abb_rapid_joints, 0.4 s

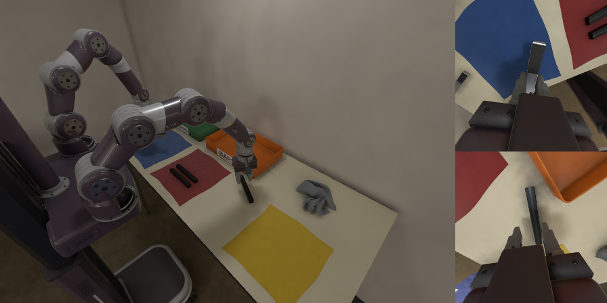R joints 9 48 28 64 1 40 -71, 536 -261 71, 0 1 -100, 88 -47 -1, 43. L joints 13 20 29 110 0 21 -53, 380 264 134, 0 0 -100, -63 -77 0, 21. Torso joints 806. Base. Camera 41 -716 760, 52 59 -62, 73 -68 -3
T_ROB_R: MoveAbsJ [8.9,47.6,28.1,64.5,0.5,39.9,-71.4], vmax, fine, tool0;
T_ROB_R: g_MoveTo 43.2;
T_ROB_L: MoveAbsJ [13.4,19.6,29.1,109.9,0.3,21.4,-53.1], vmax, fine, tool0;
T_ROB_L: g_MoveTo 21.2;
Set_torso [805.8];
Set_base [0.0,0.0,0.0];

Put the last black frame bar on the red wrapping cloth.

T_ROB_R: MoveAbsJ [9.0,48.6,27.6,63.5,-0.4,40.3,-69.5], vmax, fine, tool0;
T_ROB_L: MoveAbsJ [13.4,19.6,29.1,109.9,0.2,21.4,-53.0], vmax, fine, tool0;
T_ROB_L: g_MoveTo 11.8;
